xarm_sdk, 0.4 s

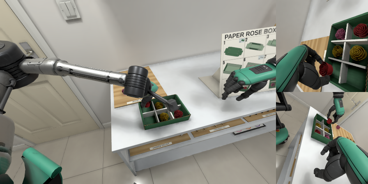R 573 -176 876, -5 13 -99, -31 94 14, 25, tips 14 19 125, 15 75 125, 7 43 74, -10 40 66, -22 40 59. L 474 145 855, 5 28 -96, -98 20 0, 22, tips 15 -21 124, 15 -70 125, 6 -45 62, -10 -42 56, -22 -41 51. Base. Head 23 29. Camera 194 36 1191, 65 34 -68, 38 -92 -10
right.set_servo_cartesian([573.2, -175.7, 876.4, 171.9, -0.2, -161.9])
right.set_gripper_position(223)
right.move_thumb(14.5, 18.9, 124.5)
right.move_index(15.0, 74.9, 125.3)
right.move_middle(6.5, 43.2, 74.0)
right.move_ring(-9.8, 40.5, 66.2)
right.move_little(-21.7, 39.6, 59.0)
left.set_servo_cartesian([473.9, 145.0, 854.5, 179.8, 16.3, -101.9])
left.set_gripper_position(190)
left.move_thumb(15.1, -21.0, 124.1)
left.move_index(14.8, -69.7, 125.1)
left.move_middle(6.5, -45.3, 62.3)
left.move_ring(-10.0, -42.1, 56.2)
left.move_little(-21.7, -41.4, 50.9)
base.move(0.0, 0.0, 0.0)
head.move(23.1, 29.2)

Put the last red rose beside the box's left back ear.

right.set_servo_cartesian([573.3, -175.7, 876.3, 171.9, -0.2, -161.9])
right.set_gripper_position(225)
right.move_thumb(14.6, 18.6, 124.5)
right.move_index(15.0, 75.0, 125.3)
right.move_middle(5.7, 43.3, 74.0)
right.move_ring(-9.8, 40.5, 66.3)
right.move_little(-21.8, 39.5, 59.1)
left.set_servo_cartesian([475.5, 142.5, 840.0, 179.6, 16.2, -101.9])
left.set_gripper_position(57)
left.move_thumb(15.8, -32.4, 121.8)
left.move_index(16.3, -58.2, 122.4)
left.move_middle(6.5, -44.5, 62.9)
left.move_ring(-10.5, -41.6, 56.9)
left.move_little(-21.3, -41.4, 50.8)
